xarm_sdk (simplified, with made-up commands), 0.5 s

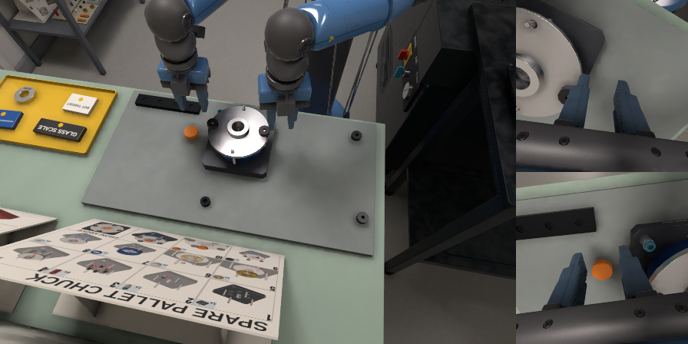R 440 -250 81, 1 0 -100, -18 98 0, 41. L 447 -39 101, -1 0 -100, -35 94 0, 32. Base. Camera 853 39 659, -44 -14 -89, -29 96 -1
right.set_servo_cartesian([440.0, -250.0, 80.6, -179.9, 0.3, -169.6])
right.set_gripper_position(368)
left.set_servo_cartesian([447.3, -39.1, 101.1, -179.8, -0.4, -159.3])
left.set_gripper_position(288)
base.move(0.0, 0.0, 0.0)

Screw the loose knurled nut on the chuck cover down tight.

right.set_servo_cartesian([442.5, -250.8, 79.0, -180.0, 0.1, -169.6])
left.set_servo_cartesian([482.9, -33.4, 100.4, -180.0, -0.1, -158.9])
left.set_gripper_position(292)
base.move(0.7, 0.0, 0.0)
